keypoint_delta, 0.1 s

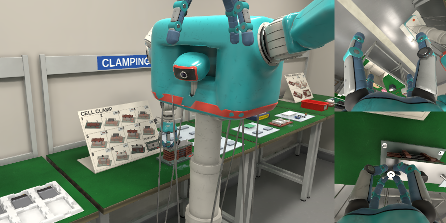R 14 524 1340, 0 100 0, 100 0 5, 19, tips 0 -16 124, 17 0 123, 0 16 124, -14 0 123. L 62 -1 458, 0 100 0, -67 0 75, 126, tips 0 73 123, 73 0 123, 0 -73 123, -73 0 123. Base. Camera 614, 0 25 97, 100 -2 0

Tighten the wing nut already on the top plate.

R500500500471500498528500502t500485500i514500500m500517499r479500499 L500500500 B500500500
